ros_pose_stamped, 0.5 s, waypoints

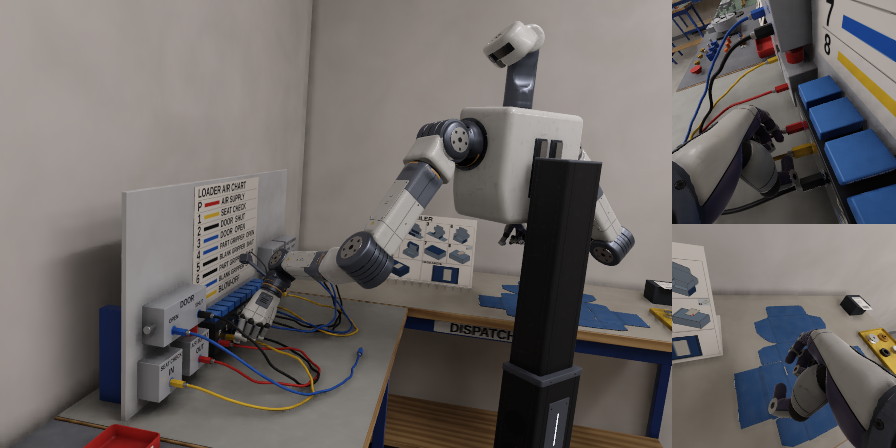R 385 -459 226, 36 4 -93, 10 -99 0, 19, tips 17 23 106, 17 70 107, 6 44 75, -10 40 66, -21 39 59. L 341 595 55, 27 26 -93, 75 -66 4, 11, tips 18 -28 107, 17 -66 108, 7 -43 74, -10 -41 66, -21 -39 60. Base. Camera -836 1130 574, 81 -56 -16, -55 -83 7
right_pose: {position: {x: 0.3852, y: -0.4591, z: 0.2262}, orientation: {x: -0.982, y: -0.050, z: -0.183, w: 0.009}}
right_gripper: {position: 0.0188}
right_thumb: {thumb_x: 0.0171, thumb_y: 0.0233, thumb_z: 0.1058}
right_index: {index_x: 0.0173, index_y: 0.0704, index_z: 0.1074}
right_middle: {middle_x: 0.0064, middle_y: 0.0438, middle_z: 0.0745}
right_ring: {ring_x: -0.0098, ring_y: 0.0405, ring_z: 0.0661}
right_little: {little_x: -0.0214, little_y: 0.0388, little_z: 0.0592}
left_pose: {position: {x: 0.3412, y: 0.5948, z: 0.0546}, orientation: {x: -0.893, y: -0.408, z: -0.181, w: 0.062}}
left_gripper: {position: 0.0115}
left_thumb: {thumb_x: 0.0180, thumb_y: -0.0280, thumb_z: 0.1067}
left_index: {index_x: 0.0174, index_y: -0.0658, index_z: 0.1077}
left_middle: {middle_x: 0.0066, middle_y: -0.0433, middle_z: 0.0745}
left_ring: {ring_x: -0.0099, ring_y: -0.0405, ring_z: 0.0657}
left_little: {little_x: -0.0213, little_y: -0.0391, little_z: 0.0596}
base: {forward: 0.0000, left: 0.0000, turn_left: 0.000}

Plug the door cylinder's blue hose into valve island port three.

right_pose: {position: {x: 0.3846, y: -0.4588, z: 0.2266}, orientation: {x: -0.982, y: -0.050, z: -0.183, w: 0.009}}
right_gripper: {position: 0.0190}
right_thumb: {thumb_x: 0.0170, thumb_y: 0.0233, thumb_z: 0.1058}
right_middle: {middle_x: 0.0064, middle_y: 0.0438, middle_z: 0.0738}
right_ring: {ring_x: -0.0098, ring_y: 0.0405, ring_z: 0.0663}
right_little: {little_x: -0.0211, little_y: 0.0388, little_z: 0.0591}
left_pose: {position: {x: 0.2997, y: 0.5522, z: 0.1031}, orientation: {x: -0.927, y: -0.322, z: -0.167, w: 0.093}}
left_gripper: {position: 0.0086}
left_thumb: {thumb_x: 0.0180, thumb_y: -0.0302, thumb_z: 0.1066}
left_index: {index_x: 0.0173, index_y: -0.0638, index_z: 0.1080}
left_middle: {middle_x: 0.0066, middle_y: -0.0433, middle_z: 0.0746}
left_ring: {ring_x: -0.0100, ring_y: -0.0405, ring_z: 0.0659}
left_little: {little_x: -0.0210, little_y: -0.0391, little_z: 0.0596}
base: {forward: 0.0000, left: 0.0001, turn_left: 0.000}
